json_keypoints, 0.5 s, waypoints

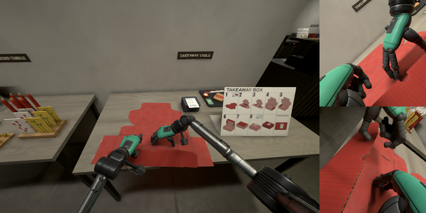R 479 -60 795, 1 3 -100, 18 98 3, 96, tips 16 -12 122, 21 106 124, 5 106 125, -13 107 122, -28 104 102. L 443 69 842, 35 -13 -93, -87 32 -37, 22, tips 19 -20 110, 17 -71 108, 6 -44 74, -10 -40 66, -22 -39 60. Base. Head -5 35. Camera 117 -7 1367, 77 -7 -63, -9 -100 1
{"right": {"points": [477.5, -64.1, 914.9, 468.5, -117.5, 793.2, 489.4, -3.4, 796.8], "thumb": [16.3, -12.1, 122.3], "index": [21.0, 105.9, 124.2], "middle": [5.4, 106.1, 125.2], "ring": [-12.5, 106.7, 121.6], "little": [-28.1, 104.4, 102.2]}, "left": {"points": [400.5, 84.6, 952.8, 424.1, 75.6, 833.6, 461.0, 61.8, 849.5], "thumb": [18.9, -19.8, 110.3], "index": [16.8, -70.9, 107.9], "middle": [6.2, -43.6, 74.2], "ring": [-9.9, -40.0, 66.1], "little": [-21.7, -39.0, 59.9]}, "base": [0.0, 0.0, 0.000], "head": [-0.086, 0.612]}

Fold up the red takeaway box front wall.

{"right": {"points": [476.5, -64.8, 905.1, 466.7, -116.1, 784.4, 486.2, -10.0, 785.9], "thumb": [17.3, -8.1, 123.3], "index": [21.1, 105.6, 124.2], "middle": [4.4, 96.1, 127.2], "ring": [-12.6, 106.7, 121.6], "little": [-28.2, 104.3, 102.2]}, "left": {"points": [355.1, 92.3, 957.7, 398.4, 76.5, 845.4, 428.6, 65.1, 864.9], "thumb": [17.3, -24.9, 105.9], "index": [16.7, -70.2, 107.4], "middle": [6.2, -43.6, 73.6], "ring": [-10.0, -40.1, 65.4], "little": [-21.5, -39.0, 59.9]}, "base": [-0.1, 0.1, 0.000]}
